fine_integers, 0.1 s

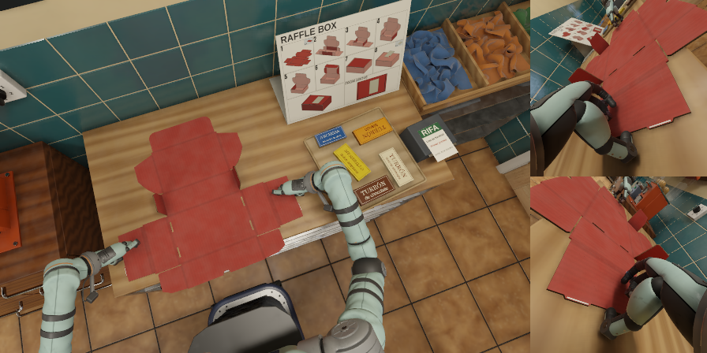R 470 -266 1, 5 12 -99, 35 93 14, 29, tips 12 11 90, 13 68 91, 5 37 63. L 459 245 1, 6 -12 -99, -39 91 -13, 28, tips 12 -11 90, 13 -68 91, 5 -36 63. Base. Camera 256 -112 1010, 28 -10 -95, -33 -94 1
47038,-26593,111,5624,30532,2056,2864,1191,1091,9039,1332,6761,9103,534,3667,6272,45949,24520,95,-6284,30410,-2034,2844,1181,-1107,9033,1323,-6792,9120,508,-3630,6255,0,0,0

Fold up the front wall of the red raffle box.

47155,-26171,119,5637,30561,2168,2876,1329,1083,9046,1333,6774,9106,536,3667,6282,46093,24104,46,-6304,30434,-2143,2849,1348,-1083,9051,1325,-6799,9124,483,-3624,6302,10,-4,2
